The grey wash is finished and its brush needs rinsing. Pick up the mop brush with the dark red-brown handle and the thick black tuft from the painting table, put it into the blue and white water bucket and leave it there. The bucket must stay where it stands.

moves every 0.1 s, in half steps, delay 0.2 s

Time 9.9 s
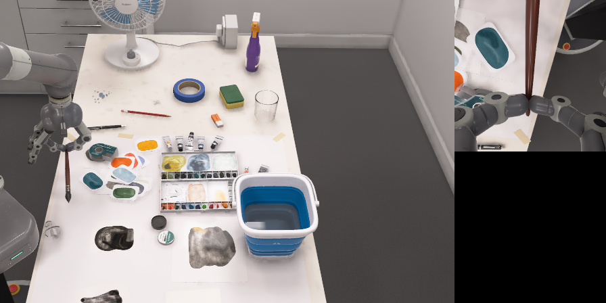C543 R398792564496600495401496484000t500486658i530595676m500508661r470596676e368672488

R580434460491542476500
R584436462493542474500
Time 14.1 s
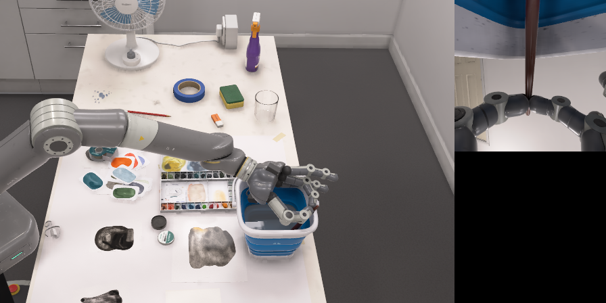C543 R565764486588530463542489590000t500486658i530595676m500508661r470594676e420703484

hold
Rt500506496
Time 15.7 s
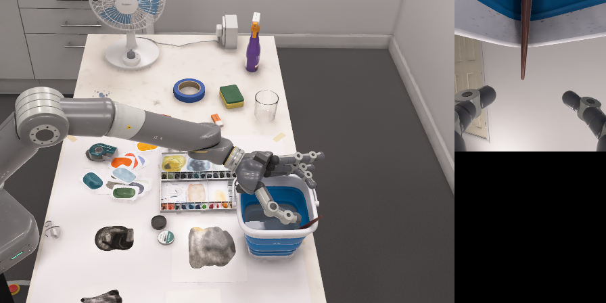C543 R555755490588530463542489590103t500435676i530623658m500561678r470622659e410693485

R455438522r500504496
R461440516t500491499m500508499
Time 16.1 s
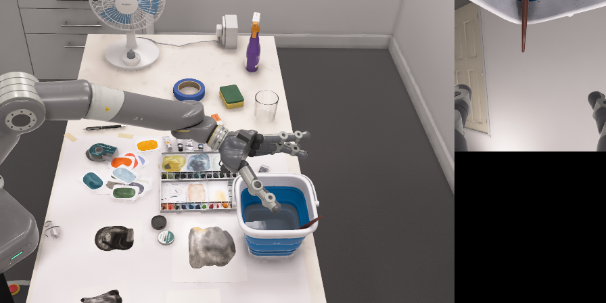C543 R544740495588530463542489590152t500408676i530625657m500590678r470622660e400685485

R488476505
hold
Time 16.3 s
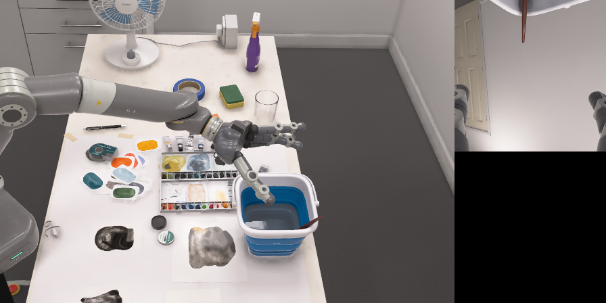C543 R542737496588530463542489590152t500407676i530625657m500590678r470621660e397683485

hold
Rr500503497
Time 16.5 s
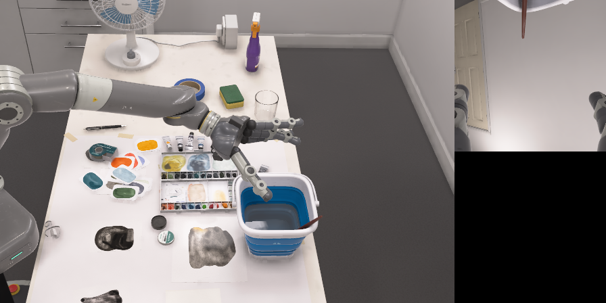C543 R542736496588531463542489590152t500407676i530625657m500590678r470621660e396683485

hold
hold
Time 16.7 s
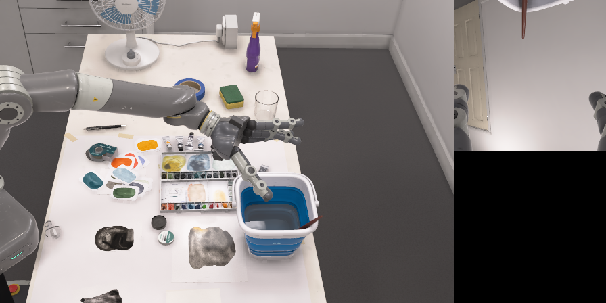C543 R542736496588531463542489590152t500407676i530625657m500590678r470620661e396683485

Rr500503497
hold
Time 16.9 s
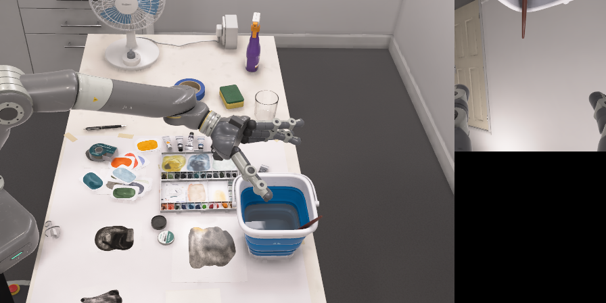C543 R542736496588531463542489590152t500407676i530625657m500590678r470620661e396683485

Rr500503497
Rr500503497
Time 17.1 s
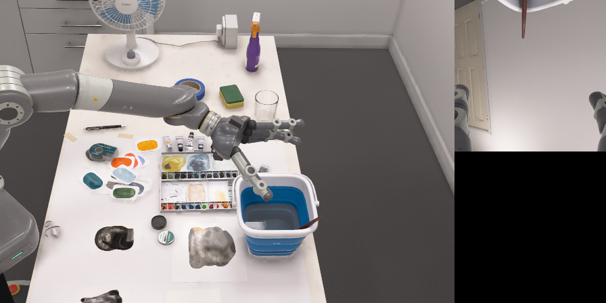C543 R542736496588531463542489590152t500407676i530625657m500590678r470619662e396683485

Rr500503497
Rr500503497
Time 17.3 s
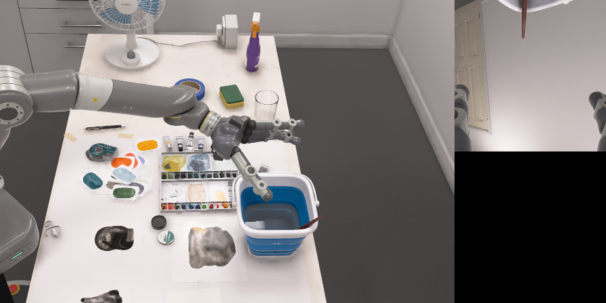C543 R542736496588531463542489590152t500407676i530625657m500590678r470617663e396683485

hold
Rr500505496
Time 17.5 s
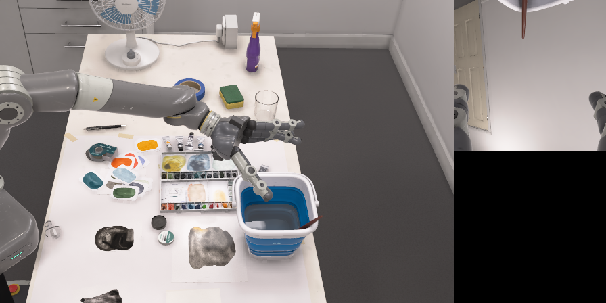C543 R542736496588531463542489590152t500407676i530625657m500590678r470616664e396683485

Rr500506495
Rr500505496
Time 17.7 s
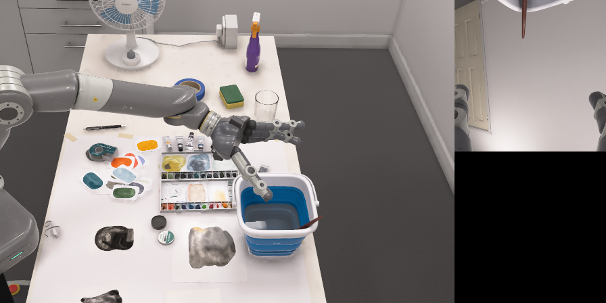C543 R542736496588531463542489590152t500407676i530625657m500590678r470616664e396683485

Rr500505496
Rr500505496
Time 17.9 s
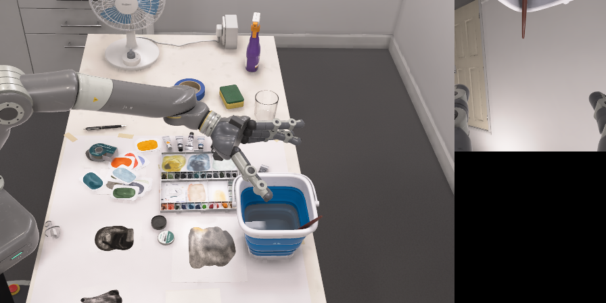C543 R542736496588531463542489590152t500407676i530625657m500590678r470619662e396683485

Rr500505496
hold
hold
Rr500502498
done
